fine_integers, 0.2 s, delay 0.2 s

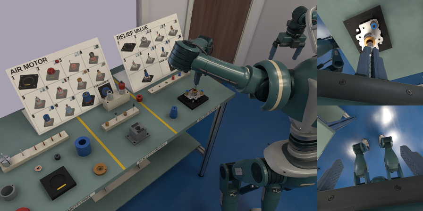R 352 -26 242, 0 0 -100, 0 -100 0, 110. L 344 375 120, 0 0 -100, 100 1 0, 5. Base. Camera -625 709 920, 71 -12 -70, -11 -99 5
35174,-2650,24210,-31408,15,6,11000,34366,37462,12024,-22078,-22313,19,488,0,0,0

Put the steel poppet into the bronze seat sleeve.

35143,-2654,24222,-31409,18,5,11000,34253,37559,11517,-22085,-22322,11,515,-7,18,1
